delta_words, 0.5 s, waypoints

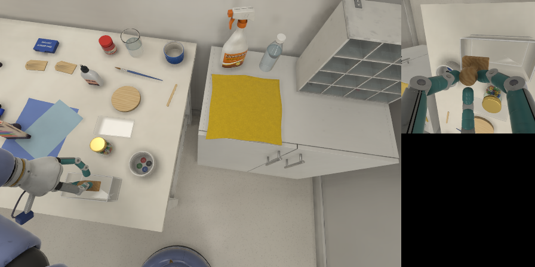R -321 553 40, 34 94 -3, -77 30 57, 24, tips 0 -21 146, 19 11 146, -16 9 145. Camera 710, 2 95 31, 100 -2 0

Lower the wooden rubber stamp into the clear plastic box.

R right 6 down 46 away 15 tipaway 0 close 14t500502499i498497499m500500500
